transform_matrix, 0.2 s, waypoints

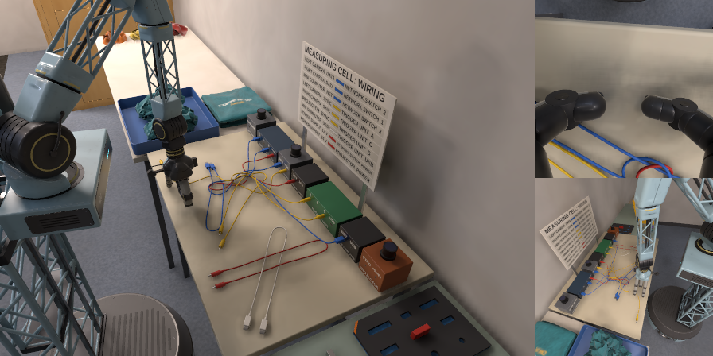R 370 193 23, 4 -18 -98, -20 96 -18, 31, tips 0 -28 158, 30 125 157, 0 26 160, -30 125 156. Base. Camera 413 -843 909, 19 76 -62, 97 -23 1
matrix: -0.979 -0.197 0.045 0.370 -0.201 0.964 -0.176 0.193 -0.008 -0.182 -0.983 0.023; gripper: 0.031; thumb: 0.000 -0.028 0.158; index: 0.030 0.125 0.157; middle: 0.000 0.026 0.160; ring: -0.030 0.125 0.156
base: 0.000 0.000 0.000

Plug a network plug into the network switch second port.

matrix: -0.980 -0.195 0.046 0.368 -0.201 0.962 -0.183 0.187 -0.008 -0.188 -0.982 0.027; index: 0.030 0.124 0.157; ring: -0.030 0.125 0.157
